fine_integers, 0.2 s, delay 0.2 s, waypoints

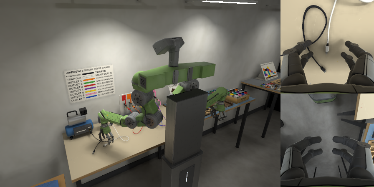R 17 -512 195, 0 0 -100, 100 -8 0, 25, tips 18 -21 131, 18 21 130, -18 21 131, -18 -21 131. L 419 382 49, 1 0 -100, -90 -44 0, 89, tips 18 55 147, 18 -50 147, -18 -49 147, -18 50 147. Base. Camera -776 668 982, 81 -43 -39, -48 -88 -3
1651,-51154,19477,-23042,-21335,-5,2527,1832,-2062,13067,1842,2065,13037,-1842,2094,13083,-1842,-2074,13069,41928,38219,4889,-26600,16667,-79,8879,1827,5511,14666,1842,-4968,14697,-1842,-4947,14680,-1842,4968,14700,0,0,0

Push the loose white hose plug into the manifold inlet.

1726,-51108,19403,-23046,-21339,-5,2604,1849,-2113,13082,1842,2113,13060,-1842,2105,13047,-1842,-2094,13084,41951,38187,4928,-26606,16712,-121,7207,1827,4711,14666,1842,-3868,13997,-1842,-3747,13880,-1842,3868,14000,-3,34,1
